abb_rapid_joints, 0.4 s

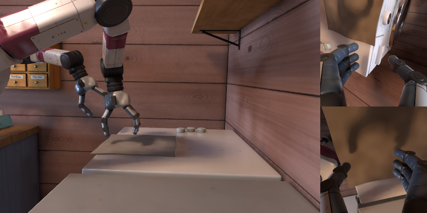R joints 136 27 47 108 -76 -62 113, 557 -169 62, 12 -11 -99, 69 -70 16, 87, tips 0 -58 146, 23 48 146, 0 47 147, -23 49 147. L joints 118 35 78 114 84 59 -137, 569 33 118, 33 -33 -88, -69 55 -47, 60, tips 0 40 145, 23 -38 146, 0 -38 146, -23 -38 146. Torso joints 155. Camera 47 -947 262, 66 74 -12, 75 -66 2
T_ROB_R: MoveAbsJ [135.7,27.1,47.3,107.9,-75.7,-62.3,112.8], vmax, fine, tool0;
T_ROB_R: g_MoveTo 87.3;
T_ROB_R: Set_thumb [0.0,-57.7,145.5];
T_ROB_R: Set_index [23.0,48.4,146.5];
T_ROB_R: Set_middle [0.0,47.3,146.6];
T_ROB_R: Set_ring [-23.0,49.2,146.9];
T_ROB_L: MoveAbsJ [117.9,34.5,77.9,113.7,84.3,58.9,-136.6], vmax, fine, tool0;
T_ROB_L: g_MoveTo 60.3;
T_ROB_L: Set_thumb [0.0,39.9,144.8];
T_ROB_L: Set_index [23.0,-38.1,146.3];
T_ROB_L: Set_middle [0.0,-38.1,146.3];
T_ROB_L: Set_ring [-23.0,-38.2,146.3];
Set_torso [154.8];

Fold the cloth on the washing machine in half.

T_ROB_R: MoveAbsJ [143.3,23.6,45.9,122.5,-83.1,-63.7,130.1], vmax, fine, tool0;
T_ROB_R: g_MoveTo 65.3;
T_ROB_R: Set_thumb [0.0,-43.3,145.3];
T_ROB_R: Set_index [23.0,38.5,146.5];
T_ROB_R: Set_middle [0.0,38.6,146.6];
T_ROB_R: Set_ring [-23.0,37.6,146.8];
T_ROB_L: MoveAbsJ [114.6,35.4,76.4,116.4,74.5,53.7,-131.1], vmax, fine, tool0;
T_ROB_L: g_MoveTo 60.5;
T_ROB_L: Set_thumb [0.0,40.0,144.7];
T_ROB_L: Set_index [23.0,-38.3,146.2];
T_ROB_L: Set_middle [0.0,-38.3,146.2];
T_ROB_L: Set_ring [-23.0,-38.3,146.2];
Set_torso [153.8];
